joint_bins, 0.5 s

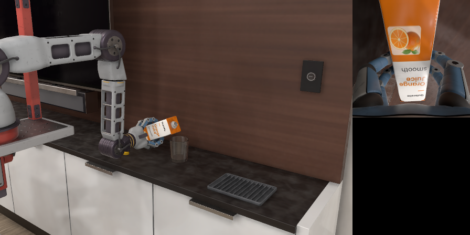R joints -86 81 104 -3 -95 -25, 314 682 104, 0 100 0, -42 0 91, 61, tips 19 -38 146, 18 39 146, -18 38 147, -18 -38 146. Torso joints 402. Base. Camera 1263 -428 572, -58 77 -27, 80 60 0

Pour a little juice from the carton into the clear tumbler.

128 128 128 128 128 133 94 128 128 128 128 128 128 128 128 128 128 128 128 128 128 128 128
